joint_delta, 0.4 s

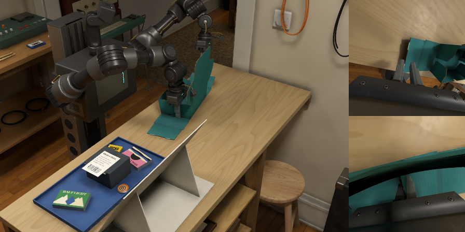R joints 130 -2 -114 85 -67 39 166, 522 -11 865, 6 1 -100, 19 -98 0, 2. L joints 155 61 -124 119 -74 39 -16, 422 354 923, 18 -33 -93, 18 -92 36, 16. Torso joints 456. Base. Camera 1380 -1245 1879, -48 67 -56, 82 57 -1

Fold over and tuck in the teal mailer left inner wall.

R490500496502507492496498 L479632531526515465477494 B500500500
